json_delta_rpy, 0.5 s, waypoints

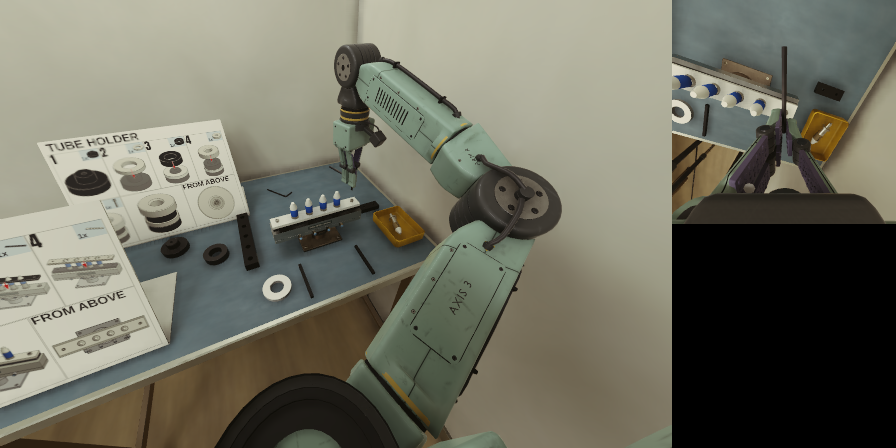R 725 -206 176, 0 1 -100, 44 -90 -1, 4. Base. Head -16 43. Camera 236 -23 493, 70 -20 -68, -28 -96 0

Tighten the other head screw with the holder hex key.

{"arm": {"position": {"x": 0.8, "y": -1.5, "z": -11.5}, "rotation": {"roll": -0.2, "pitch": -0.2, "yaw": 1.0}, "grip": 0.00}}
